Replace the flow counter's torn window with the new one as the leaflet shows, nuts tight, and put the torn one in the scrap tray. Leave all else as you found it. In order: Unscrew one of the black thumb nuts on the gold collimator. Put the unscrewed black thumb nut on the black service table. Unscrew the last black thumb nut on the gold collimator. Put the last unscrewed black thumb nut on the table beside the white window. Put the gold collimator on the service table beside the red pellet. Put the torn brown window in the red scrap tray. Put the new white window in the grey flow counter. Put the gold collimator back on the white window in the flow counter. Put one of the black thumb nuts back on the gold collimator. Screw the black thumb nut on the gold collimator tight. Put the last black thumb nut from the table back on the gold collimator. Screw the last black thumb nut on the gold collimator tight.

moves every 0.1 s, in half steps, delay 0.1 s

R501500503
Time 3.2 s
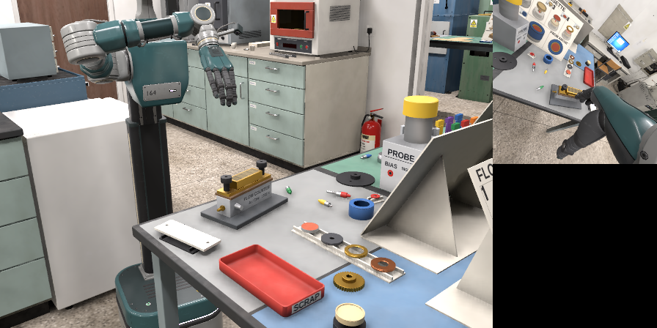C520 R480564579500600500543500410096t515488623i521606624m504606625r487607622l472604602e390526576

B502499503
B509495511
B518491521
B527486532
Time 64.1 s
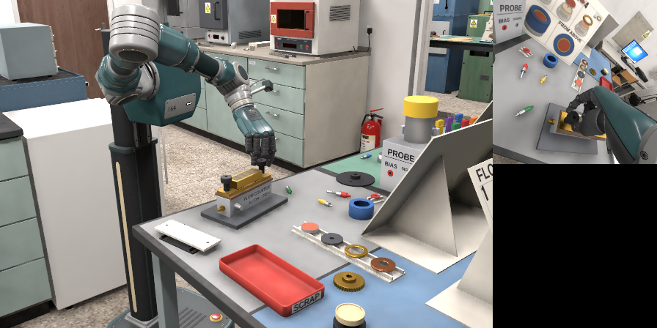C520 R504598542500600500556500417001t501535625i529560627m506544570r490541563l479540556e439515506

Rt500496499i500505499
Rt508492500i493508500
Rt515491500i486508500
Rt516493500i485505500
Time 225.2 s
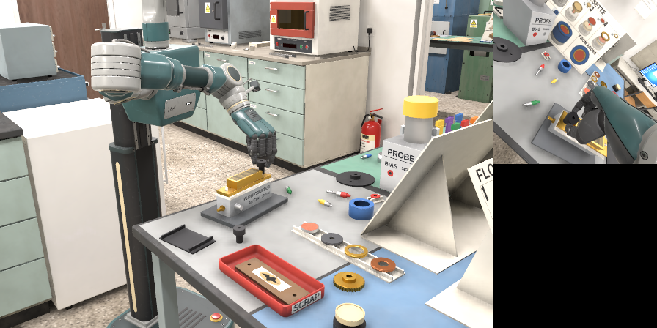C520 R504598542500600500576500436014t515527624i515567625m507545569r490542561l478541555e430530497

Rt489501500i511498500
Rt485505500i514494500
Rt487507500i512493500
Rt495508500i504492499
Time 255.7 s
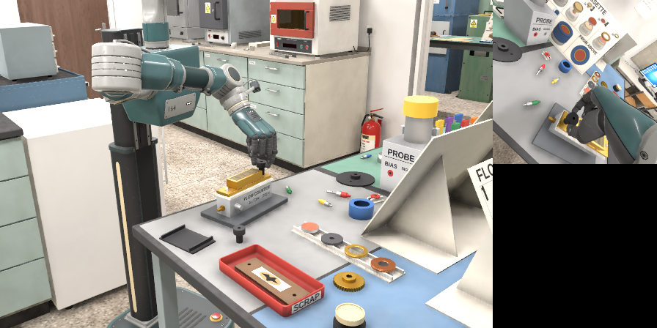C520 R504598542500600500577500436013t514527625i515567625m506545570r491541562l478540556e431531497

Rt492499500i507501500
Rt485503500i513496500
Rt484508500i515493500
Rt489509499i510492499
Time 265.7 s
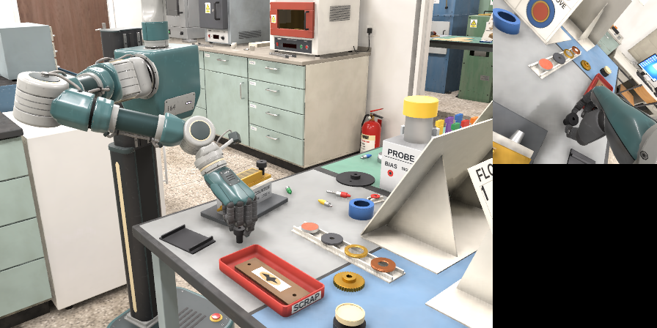C520 R490617488500600500576500435014t515525624i515565626m507544574r490540566l479539559e392545494

Rt501506499i501493498m500500498r500500499l500500499
Rt501512497i502488496m500500497r500500497l500500497
Rt501514496i502487495m500500497l501500497
Rt501516496i502486496m500500497r500500497
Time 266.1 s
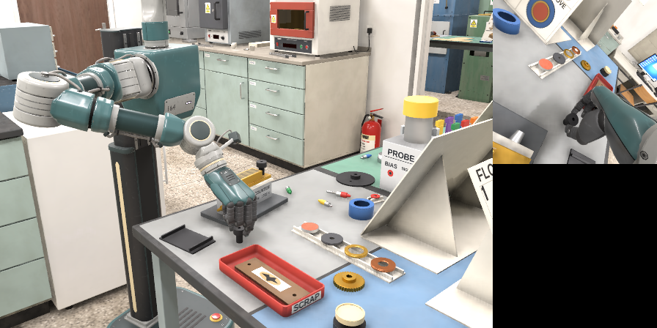C520 R490617488500600500576500435012t515526624i515563625m507544573r490540565l479539558e392545494

R500488504m500500497r500500497l501501498
R499470506m500500497l500500498
R495454519t501514496m500500497r500500497l500500498
R490442541m500500497r500500497l500500498
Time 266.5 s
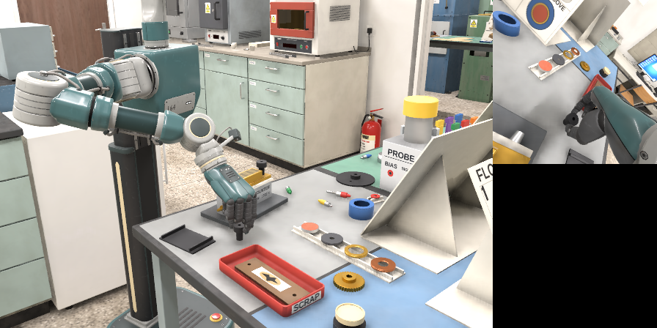C520 R490615488500600500576500435011t515527624i515563626m507544569r490540561l479540555e391544494

R484436562
R479438576m500500497r500501498l500501498e485482507
R478444582e491480505
R479448581m500500497r500501498
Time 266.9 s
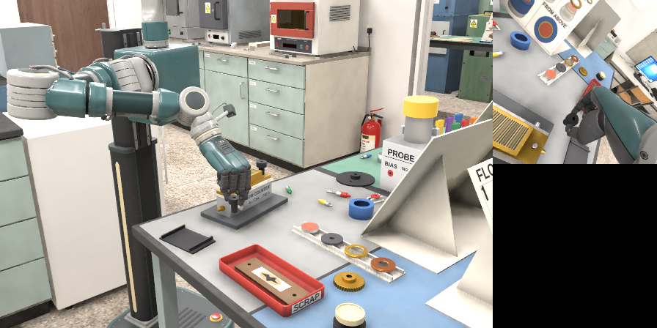C520 R487602500501600500576499434011t515527624i515563626m507544566r490540558l479540553e388541495

R482460570
R488478557m500501498r500501499l500501499
R493492537
R495504519
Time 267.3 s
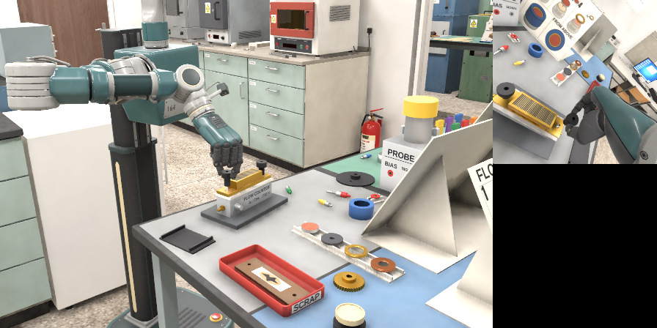C520 R484594513501600500576499434011t515527624i515563626m507544563r490541557l478541552e389538496

R498508508r499501499
R499506503
hold
hold
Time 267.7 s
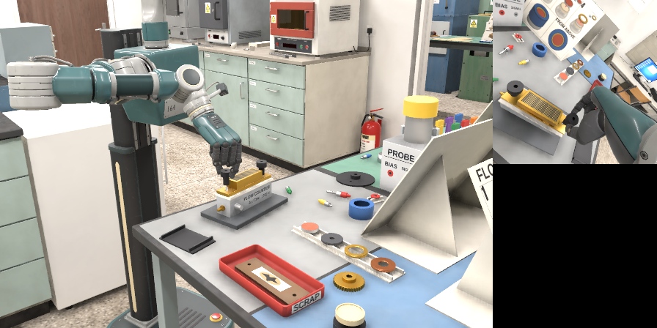C520 R483595516500600500576500435012t515527624i515563626m507545562r490542556l478542551e390538495

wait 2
R499502503
R499506503
R499508503
R499508503
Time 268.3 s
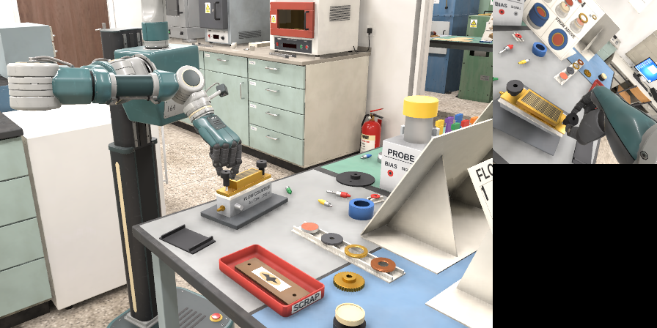C520 R483596516500600500576500435012t515527624i515563626m507545562r490542556l478542551e390538495

R499508503
R499506503
R499504503
R499502503
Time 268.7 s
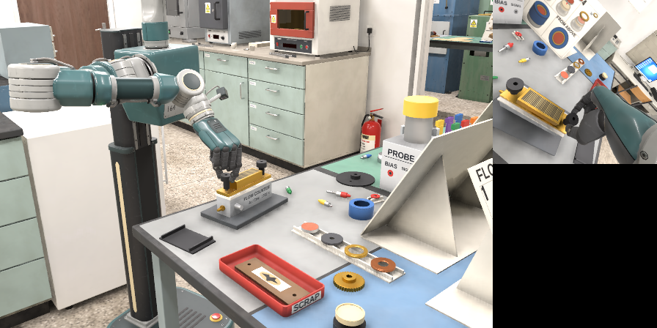C520 R483597516500600500576500435012t515527624i515563626m507545562r490542556l478542551e390539495

R499502503
R499504503
R499500503
R499498503
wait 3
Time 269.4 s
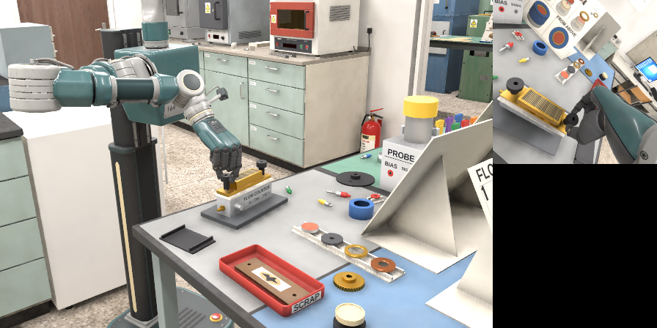C520 R483598516500600500576500435012t515527624i515563626m507545562r490542556l478542551e390539495

hold
Rt501510498i502490498
Rt500503499i500497499m500500501r500500501l500500501
Rt500495500i500504500m500500502r500499502l500499502
Rt498496500i502504500m500500503r500499503
Rt492498500i507502500l501499502
Rt487503500i513497500m500499502r500500502
Rt486507500i514494500m500499502l501500502
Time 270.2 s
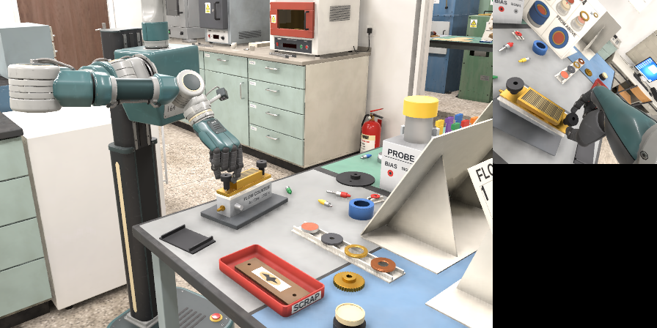C520 R483598516500600500576500435018t510523624i520566626m507545565r490541559l478541553e390539495

Rt491508500i509493500r500500501
Rt498509500i501492499m500500502r500500501
Rt505510500i495490498r500500501
Rt508510499i493489497l500500501
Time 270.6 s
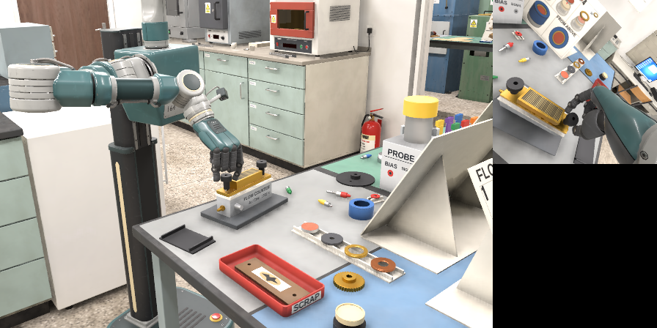C520 R483598516500600500576500435004t499532624i530558625m507544567r490541561l479541555e390539495

Rt509506500i495493498r500500501
Rt509505499i495493497
Rt510505499i495494497m500500501
Rt510505499i494494497
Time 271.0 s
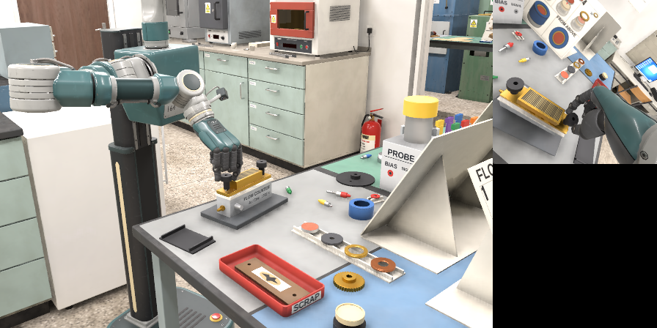C520 R483598516500600500576500435004t502532624i527558626m507544568r490541562l478541556e390539495

Rt511506498i494493497
Rt511507498i493493497
Rt511508498i494492497
Rt510509498i495491497
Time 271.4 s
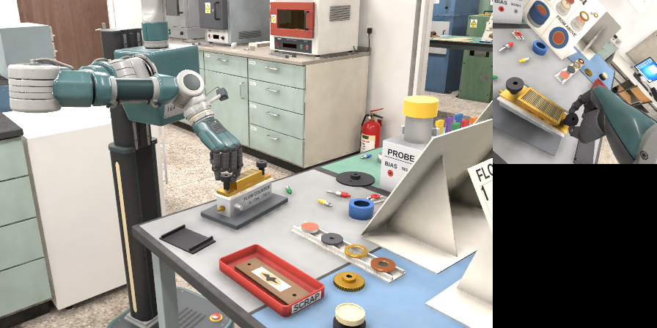C520 R483598516500600500576500435010t507528624i522561626m507544569r490541562l478541556e390539495

Rt508510497
Rt503499499i498501499
Rt502496500i499504500
Rt500496500i500504500
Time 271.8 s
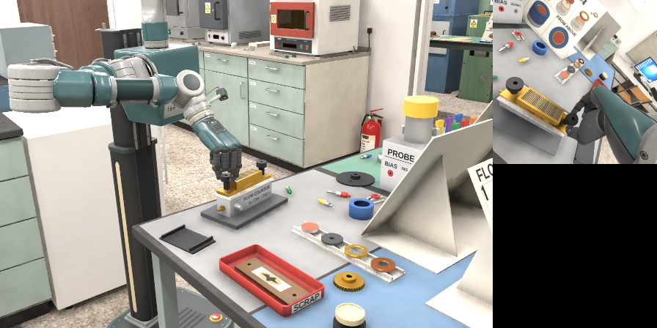C520 R483598516500600500576500435013t514525624i515564626m507544569r490541562l478541556e390539495

Rt496498500i505502500
Rt489502500i511499500
Rt485506500i514495500
R499500503t488507500i512493500
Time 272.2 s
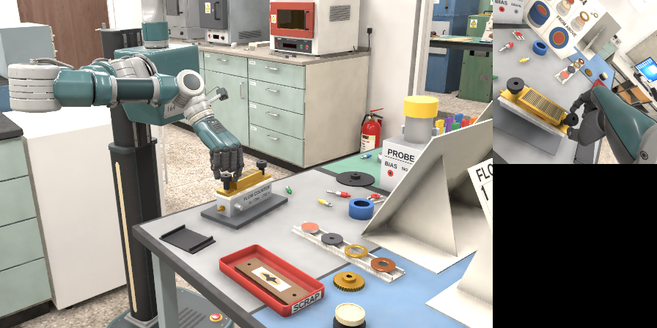C520 R483598516500600500576500435016t507524624i523566626m507544569r490541562l478541556e390539495

Rt495508499i504492499
Rt503510499i497490498
Rt508511499i493489497
Rt509507500
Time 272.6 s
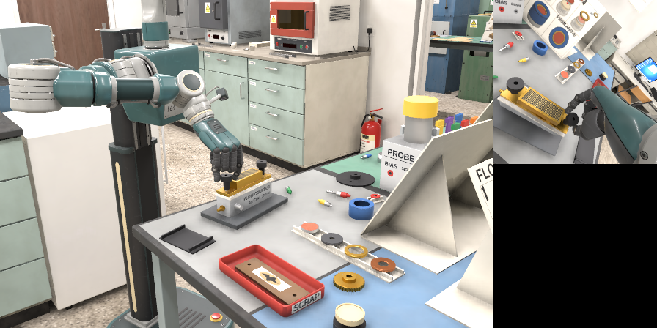C520 R483598516500600500576500435003t500533624i530557625m507544569r490541562l478541556e390539495

Rt509506500i495493498r500500501
Rt510505500i495493498
Rt510505499i494494497
Rt511506499i494493497
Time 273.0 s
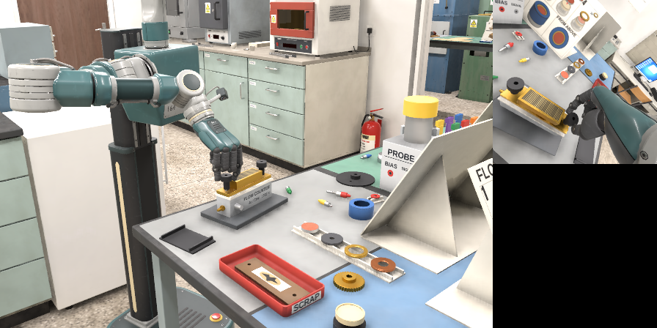C520 R483598516500600500576500435005t503531624i527559626m507544569r490541562l478541556e390539495

Rt511507498i493493497
Rt511508498i494492497
Rt511509497i495491497
Ri496491497
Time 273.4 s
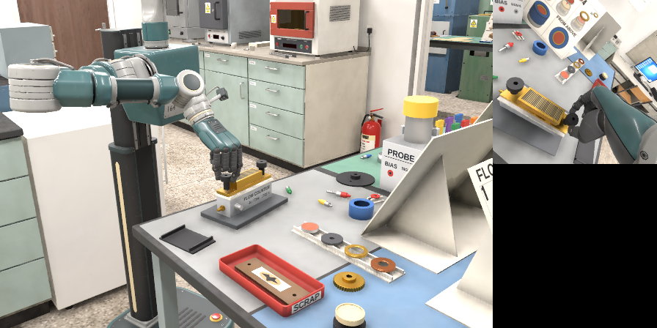C520 R483598516500600500576500435011t510527625i519562626m507544569r490541562l478541556e390539495

Rt504500499i497500499
Rt502497500i498503500
Rt501496500i500504500
Rt498497500i503503500
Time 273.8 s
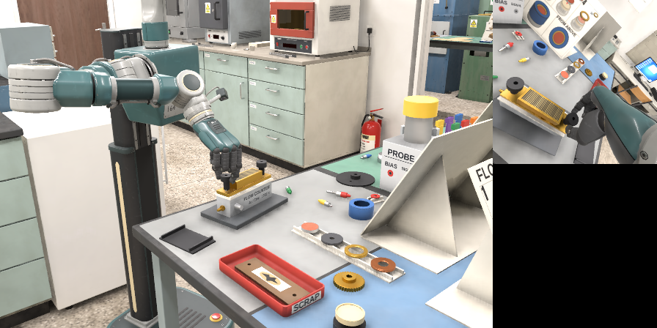C520 R483598516500600500576500435015t514525624i515565626m507544569r490541562l478541556e390539495

Rt492500500i509500500
Rt486504500i513496500
Rt486507500i513493500
Rt492508499i507492499
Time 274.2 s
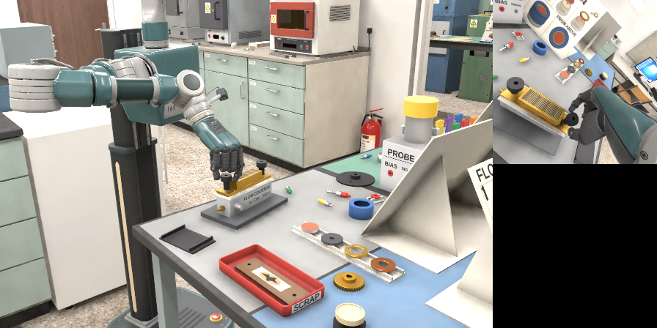C520 R483598516500600500576500435014t504525624i526564626m507544569r490541562l478541556e390539495

Rt500509499i500491498
Rt507510499i495490497
Rt508510500i494490498
Rt509506500i495493498
